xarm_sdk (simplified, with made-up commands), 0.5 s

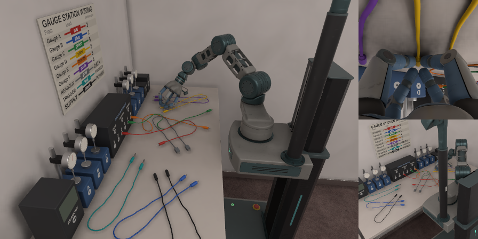R 546 -318 883, 53 41 -74, -2 88 47, 13, tips 0 -18 155, 18 0 155, 0 14 154, -14 0 154. Base. Camera 287 956 1566, 11 -85 -52, -99 -13 0
arm.set_servo_cartesian([545.5, -318.4, 882.8, 147.7, 28.4, 164.8])
arm.set_gripper_position(71)
arm.move_thumb(0.0, -18.3, 155.3)
arm.move_index(17.9, 0.0, 155.4)
arm.move_middle(0.0, 14.1, 153.8)
arm.move_ring(-13.6, 0.0, 153.8)
base.move(0.0, 0.0, 0.0)

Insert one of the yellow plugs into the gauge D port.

arm.set_servo_cartesian([545.5, -316.7, 887.2, 147.5, 28.1, 164.7])
arm.set_gripper_position(0)
arm.move_thumb(0.0, 1.6, 143.7)
arm.move_index(-13.8, 0.0, 134.1)
arm.move_middle(0.0, -12.0, 135.7)
arm.move_ring(12.5, 0.0, 135.7)
